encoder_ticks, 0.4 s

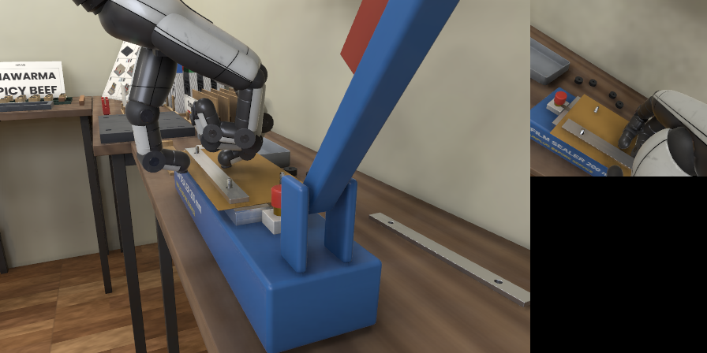R joints 24 -16 116 9 58 -49, 512 -95 75, 0 11 -99, 100 0 0, 15, tips 24 41 155, 24 93 156, 9 62 105, -14 57 94, -30 56 84. Torso joints 204. Base. Camera 411 -507 205, 37 88 -31, 92 -39 0
2324,1860,3372,2154,2711,1496,15,24,41,155,24,93,156,9,62,105,-14,57,94,-30,56,84,204,0,0,2048

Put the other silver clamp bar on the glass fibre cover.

2309,1849,3354,2112,2724,1522,15,25,41,155,24,93,157,9,62,105,-14,57,94,-30,56,84,204,0,0,2048
